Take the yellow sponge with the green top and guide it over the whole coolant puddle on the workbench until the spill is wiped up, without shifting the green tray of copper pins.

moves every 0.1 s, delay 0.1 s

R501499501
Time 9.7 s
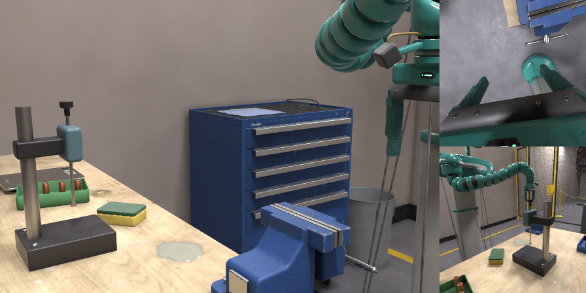C512 R571539407500600500445500584110e568480461

R498500502
R493500503500501500500e493496503
R486501506500502500500e487489507
R479500509500503500500e483490508
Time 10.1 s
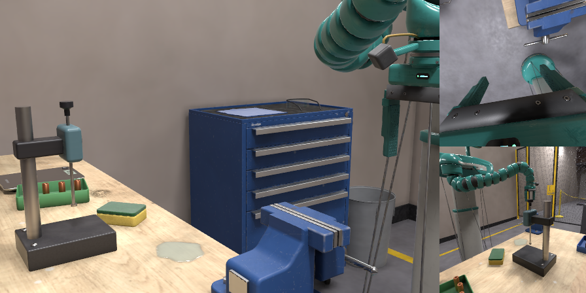C512 R569540407500600500446500584110e567480462

R475500512500504500500
R470501515500505500500
R465503517500506500500
R463503518499507500497e471504519
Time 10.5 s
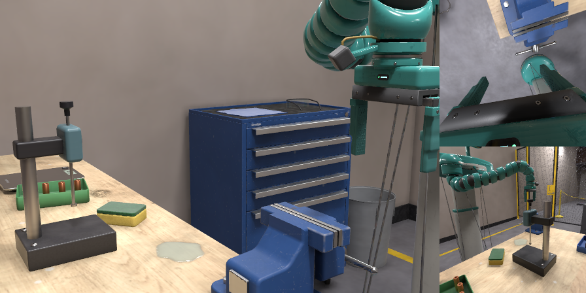C512 R557540413500600500451500587110e559479466

R461504520500507500500e470501520
R460504521500507500496
R461504521500507500500
R461504522500507500500
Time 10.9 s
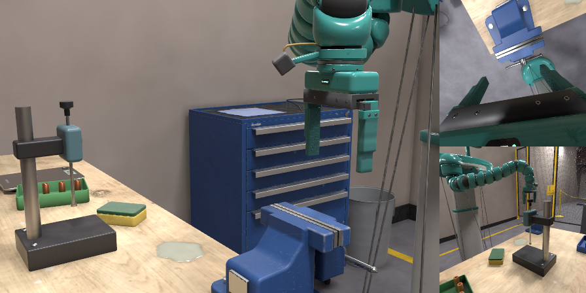C512 R540542421500600500461500592106e547481474

R461505523500506500500
R461505522500506500500
R463504523500507500500
R464504523501507501497
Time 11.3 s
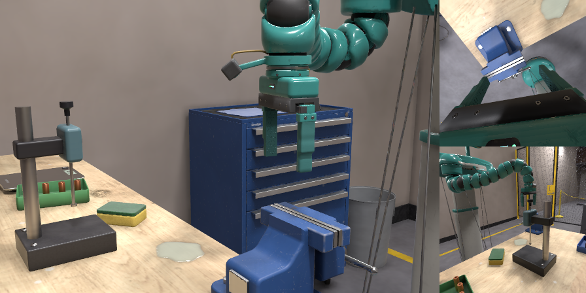C512 R523544430500600499470501595106e536484482

R465505525501507500500
R465506526500507500500
R465506527500507500500
R466507527500506500500
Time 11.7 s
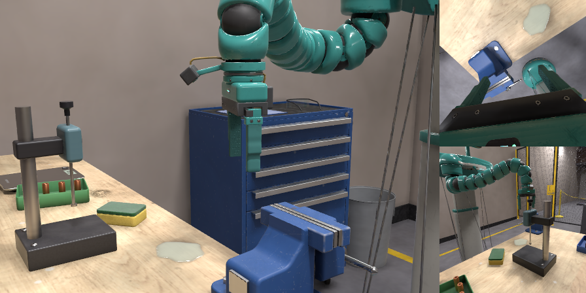C512 R507547440500600500480500598103e526487491

R467507527500507501500
R467508528500507501497
R468508528500507500500
R468508528500507500500
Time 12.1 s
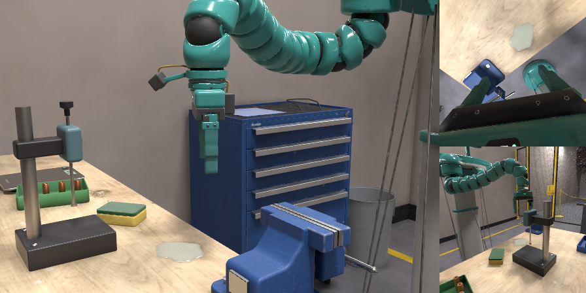C512 R492550452500600500489500599103e518490500

R469508528500507500500
R470509527500506500500
R470510528500506501500
R469510529500507501500
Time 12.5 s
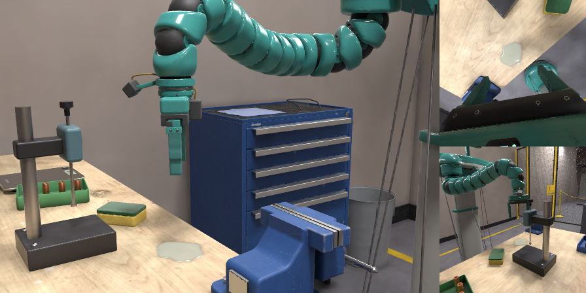C512 R479554464500600500499500600100e510493508

R469511530500507500500
R469512530500507500497
R471512530501507500500
R472512531501507501500
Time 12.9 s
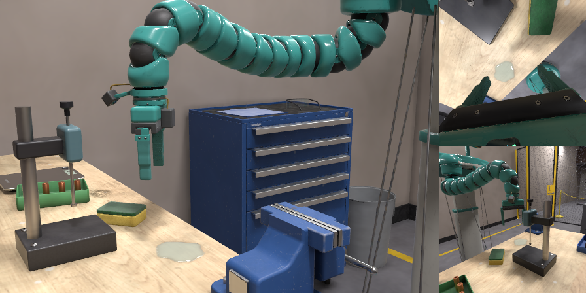C512 R465560476501600499509500600100e502496516

R474514530500506501500
R474516531500507501500
R476516530500507501500
R478516528500506500500
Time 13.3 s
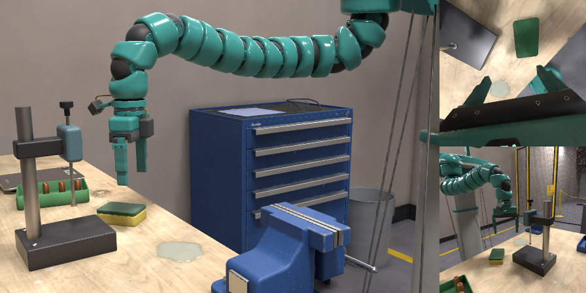C512 R453567489500600500520500598097e496499524

R481515524500505500500e484485512
R484514519500504501497
R490510516500504501497
R494508511500503501497
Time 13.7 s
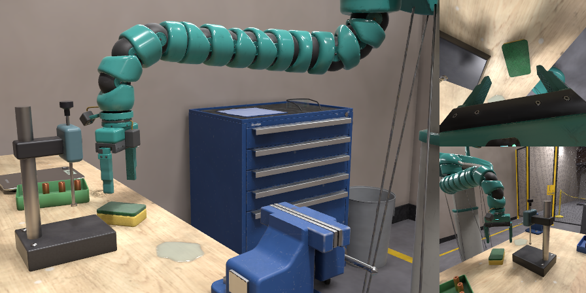C512 R444574499501600500526500596097e490497529

R497504506500502501497
R499501502500501501497
hold
hold
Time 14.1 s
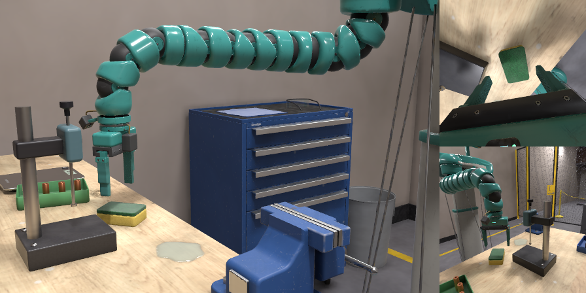C512 R443575501500600500529500596094e489498531

R502499500
hold
hold
hold
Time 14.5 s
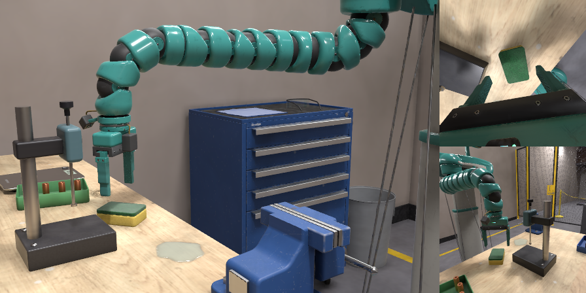C512 R443576501500600500529500596094e489498531

hold
R503498499
hold
hold
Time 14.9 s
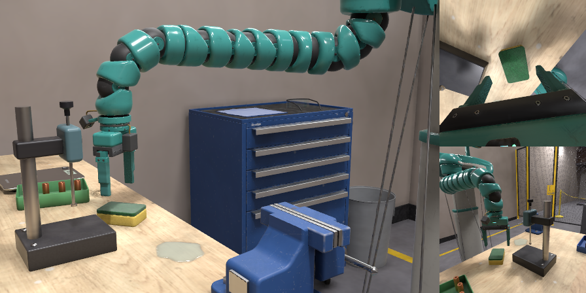C512 R443575501500600500529500596094e489498531

R502498500
hold
hold
R502502500500499500500
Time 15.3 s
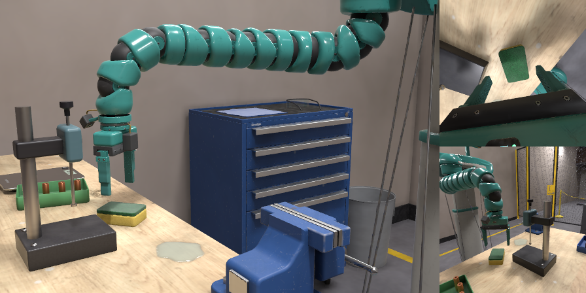C512 R443575501500600500529500596094e489498531

R502505501500498500500
R502508501
R503510501
R504512502
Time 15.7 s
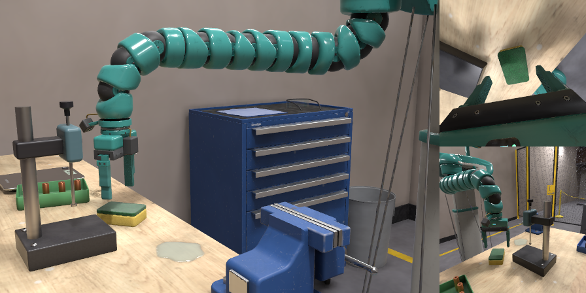C512 R443578502500600500527500596094e489499531

R503514503500500500497
R502514502
R502514500
R502514500
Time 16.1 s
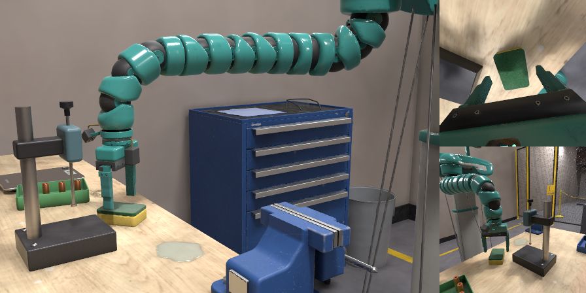C512 R444584502500600500527500596092e489503531

R501514500
R501513500
R502511499
R502508500
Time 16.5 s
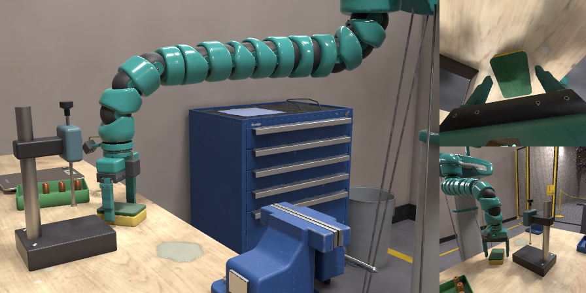C512 R444591502500600500527500596091e489507530

R501505501500500500497
hold
R502500500
hold
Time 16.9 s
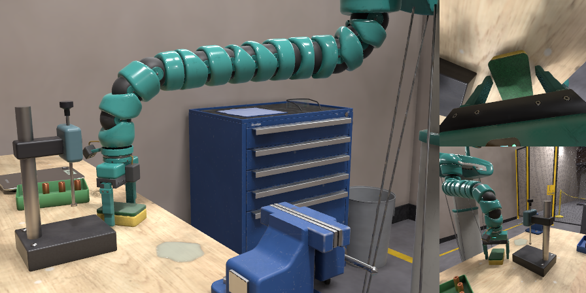C512 R443593502500600499527500596091e489510530

R502499500500500501492
hold
R502498500500500500492
hold
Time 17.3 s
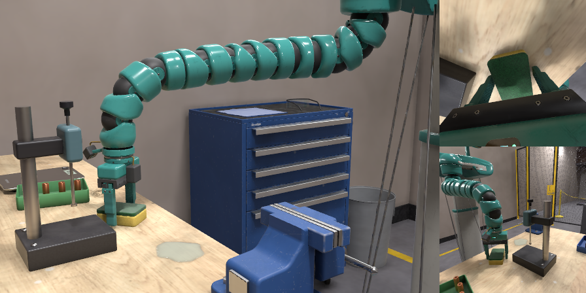C512 R444593502500600500527500596080e489509530

R501499500500500500492
hold
R502499500500500500492
hold
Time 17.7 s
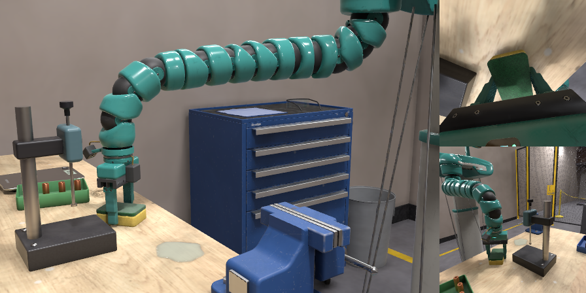C512 R443593502500600500527500596058e489510530

R502499500500500500492
hold
R502499500500500500492
hold
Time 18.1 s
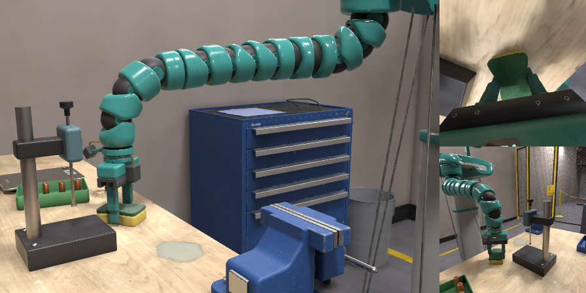C512 R444593502500600499527500596048e489510530

R501499500500500500492
hold
R502499500501500501492
hold
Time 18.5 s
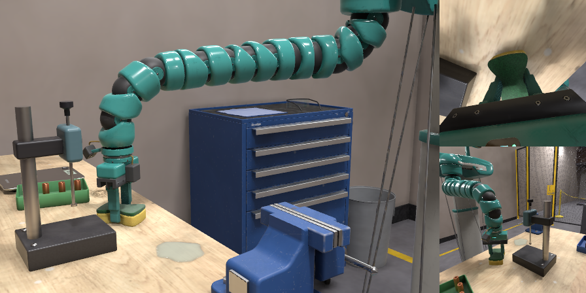C512 R443593502500600500527500596039e489510530

R502499500500500500492
hold
R501499499500500500492
hold
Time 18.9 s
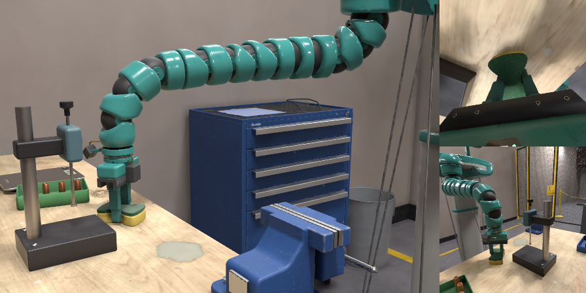C512 R444593502500600500527500596032e489510530

R502500500
hold
R502499500500500500492
hold
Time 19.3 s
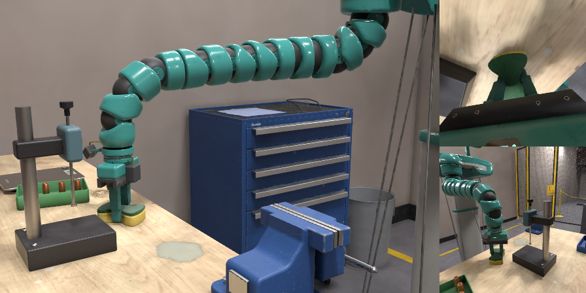C512 R444593502500600500527500596030e489510530

hold
R502500500500500500513
hold
hold
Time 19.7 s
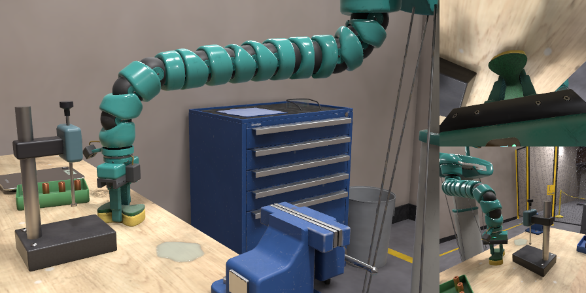C512 R444593502500600500527500596029e489510530

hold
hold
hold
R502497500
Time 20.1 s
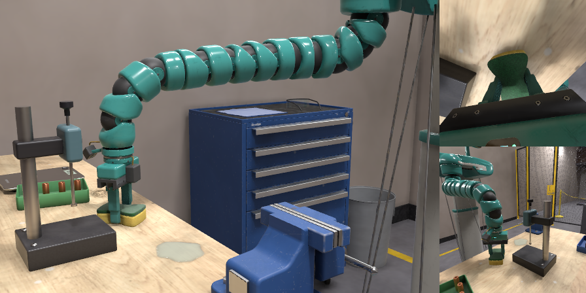C512 R444593502500600500527500596045e489510530

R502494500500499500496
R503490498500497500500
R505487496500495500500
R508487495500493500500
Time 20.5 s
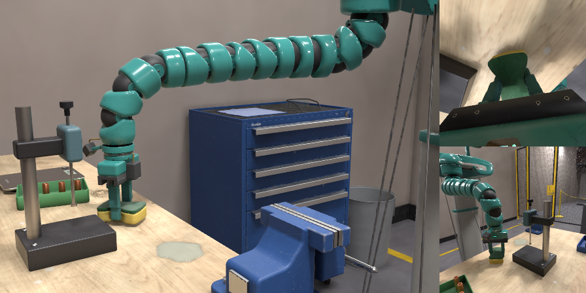C512 R444591502500600500524500597044e489508530

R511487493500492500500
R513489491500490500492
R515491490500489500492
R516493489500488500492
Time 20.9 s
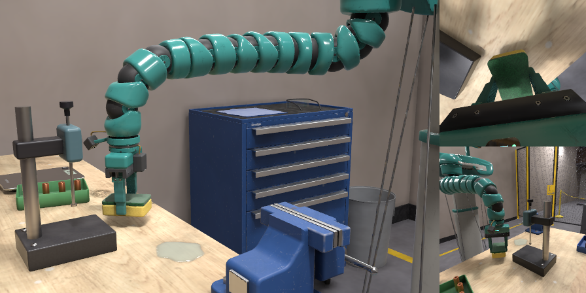C512 R448586499500600500511500599062e491503530

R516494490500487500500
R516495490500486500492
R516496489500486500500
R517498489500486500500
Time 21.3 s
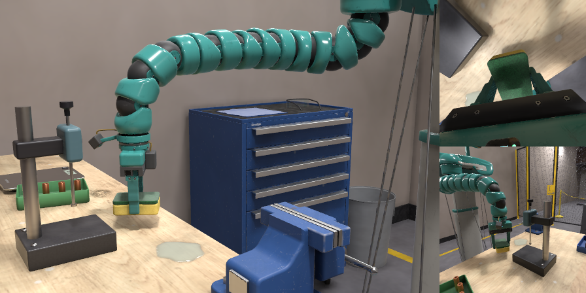C512 R455584495499600500492500600065e494501529

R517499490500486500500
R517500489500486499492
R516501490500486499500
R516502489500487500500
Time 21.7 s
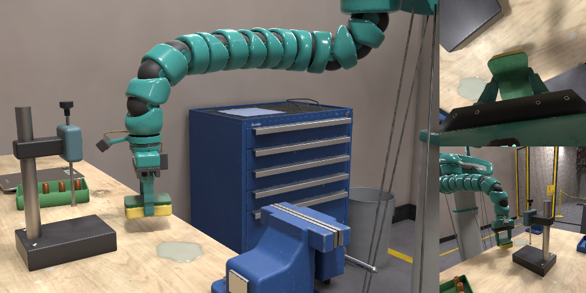C512 R461584490500600500472500596057e498501527

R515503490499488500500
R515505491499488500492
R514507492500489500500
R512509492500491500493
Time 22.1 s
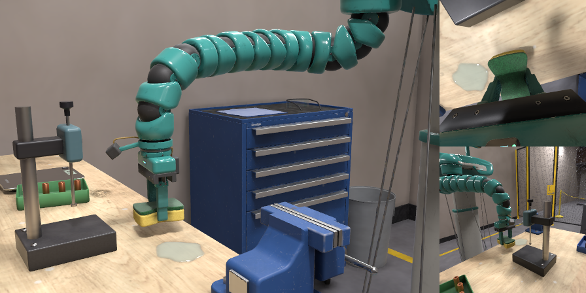C512 R467586486500600500455500589047e502502526

R510511492500493500500
R507511495500495500500
R505508497500496500500
R503504499
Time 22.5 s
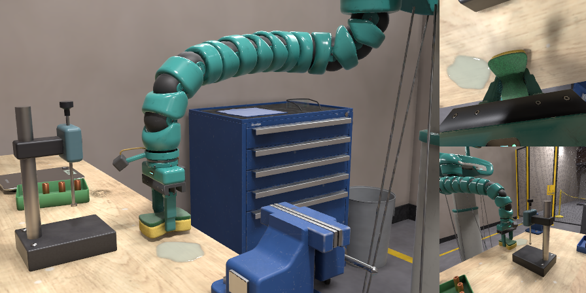C512 R470591484500600500446500584043e503505523

R502501500500499501496
R501499500500500501509
hold
hold
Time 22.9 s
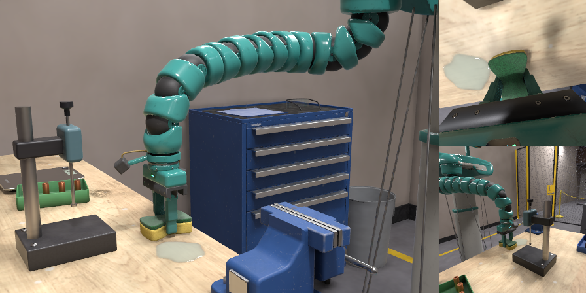C512 R471592484500600500445500583042e504505523

hold
hold
hold
hold
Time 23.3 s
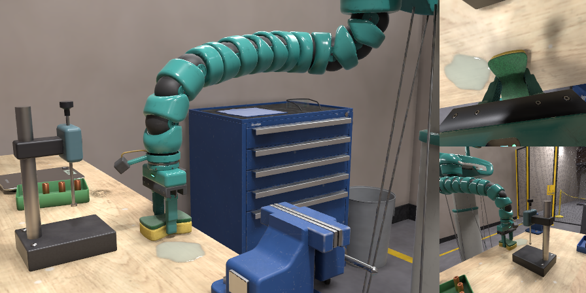C512 R470592484500600500445500584045e504505523

R501500500
R501502500
R502502500
R502502499
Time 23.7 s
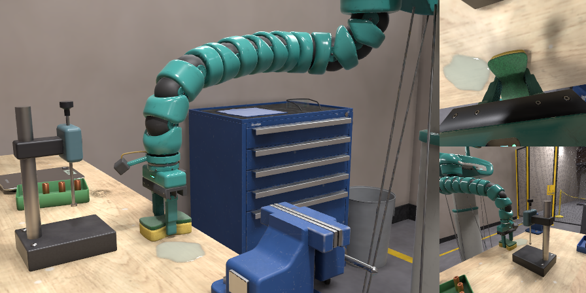C512 R470593484500600500445500584045e504506523

R502502499500500500497
R503500498
R504500496
R505500494
